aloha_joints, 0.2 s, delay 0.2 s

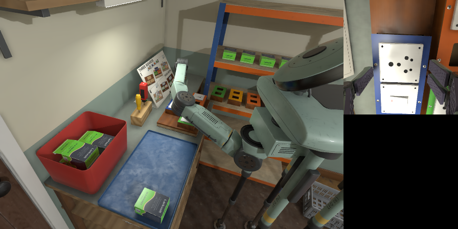R joints 29 106 90 66 75 96 11, 505 -559 91, 0 0 -100, -95 30 0, 96. Torso joints 620. Base. Camera 588 548 788, -3 -80 -60, -100 -1 6
[0.510, 1.858, 1.578, 1.159, 1.306, 1.677, 0.195, 0.80, 0.620, 0.000, 0.000, 0.000]

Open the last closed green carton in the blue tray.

[0.186, 1.912, 1.505, 1.517, 1.232, 1.649, -0.101, 0.80, 0.620, 0.000, 0.000, 0.000]
